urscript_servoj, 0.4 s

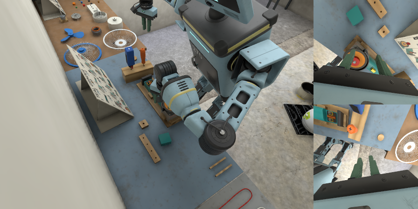R joints 129 81 -77 141 113 -105 28, 289 -326 269, 0 0 -100, 57 -82 0, 20. L joints 106 36 -80 124 -93 98 -52, 385 124 158, 0 0 -100, 65 -76 0, 61. Torso joints 428. Base. Camera 633 588 861, -25 -54 -81, -92 39 3
servoj([2.2457, 1.4224, -1.3498, 2.4655, 1.9730, -1.8250, 0.4951]) # right
rq_move(208) # right
servoj([1.8423, 0.6363, -1.3896, 2.1728, -1.6197, 1.7171, -0.9161]) # left
rq_move(114) # left
set_torso([0.428])
set_base([0.000, 0.000, 0.0000])

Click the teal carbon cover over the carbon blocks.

servoj([1.8244, 0.7892, -1.3792, 2.1728, -1.6301, 1.6981, -1.3793]) # left
rq_move(100) # left
